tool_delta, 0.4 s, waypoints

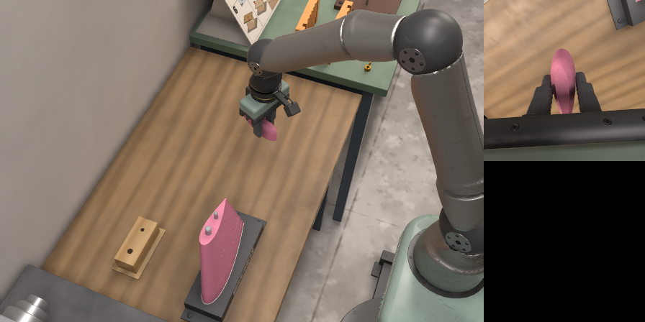R 35 1023 832, 0 100 2, -72 1 -69, 28. Base. Camera 1985, -1 81 58, 100 2 0

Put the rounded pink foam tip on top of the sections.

R527553428502501549472
